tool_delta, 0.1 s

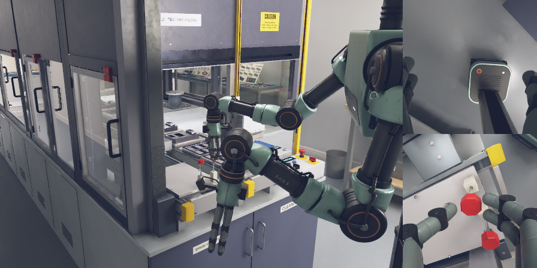R 50 512 1401, 0 100 -1, 27 -1 -96, 31, tips 0 -25 145, 12 23 146, -12 24 147. L 53 488 771, -13 99 3, 25 0 97, 126, tips 0 75 145, 12 -74 147, -12 -74 147. Base. Camera 798, 0 29 96, 100 0 0

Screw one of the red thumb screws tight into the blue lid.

R500500505500500501499t500500500i500500500m500500500 L500500500 B500500500
